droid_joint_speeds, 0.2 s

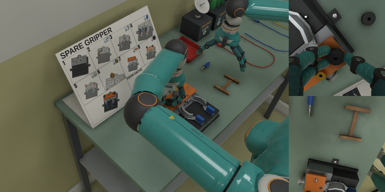R joints 76 70 -50 104 89 -97 -148, 472 -273 138, 0 0 -100, -95 -31 0, 126, tips 0 -90 136, 12 89 137, -12 89 138. L joints 104 30 -84 79 -85 80 119, 500 -14 84, 0 0 -100, 66 76 0, 20, tips 0 19 145, 12 -18 147, -12 -19 147. Torso joints 461. Base. Camera 79 566 915, 45 -48 -75, -71 -71 3

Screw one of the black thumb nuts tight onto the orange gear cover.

[0.00, 0.00, 0.00, 0.00, 0.00, 0.00, 0.00, 0.00, 0.000, 0.000, 0.000, 0.000, 0.000, 0.000, 0.000, 0.000, 0.000, -0.04, -0.03, 0.06, -0.06, -0.04, 0.05, -2.12, 0.98, 0.000, -0.044, -0.019, 0.000, 0.036, -0.010, 0.000, 0.032, -0.011, 0.000, 0.000, 0.000, 0.00]
